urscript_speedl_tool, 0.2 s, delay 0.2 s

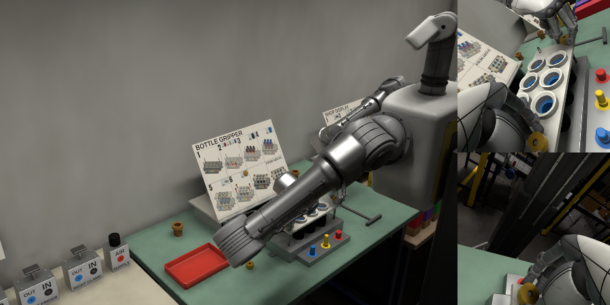R 402 871 1450, 1 100 0, 27 0 -96, 21, tips 15 30 134, 27 69 136, 7 66 135, -10 44 66. L 207 870 1283, -1 100 0, -14 0 -99, 21, tips 15 -31 134, 26 -68 135, 7 -69 135, -11 -43 66. Base. Camera 1016, 0 42 91, 100 1 0

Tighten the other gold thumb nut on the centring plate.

speedl(in_tool([0.000, -0.001, 0.002, -0.02, -0.01, 1.12]), a=5) # right
rq_move(240) # right
set_thumb([0.000, 0.000, 0.000]) # right
set_index([0.000, 0.000, 0.000]) # right
set_middle([0.000, 0.000, 0.000]) # right
set_ring([0.000, 0.003, -0.005]) # right
speedl(in_tool([0.004, 0.000, 0.002, 0.02, 0.01, 1.83]), a=5) # left
rq_move(239) # left
set_thumb([0.000, 0.000, 0.000]) # left
set_index([0.000, 0.000, 0.000]) # left
set_middle([0.000, 0.000, 0.000]) # left
set_ring([0.000, -0.001, -0.007]) # left
set_base([0.000, 0.000, 0.00])
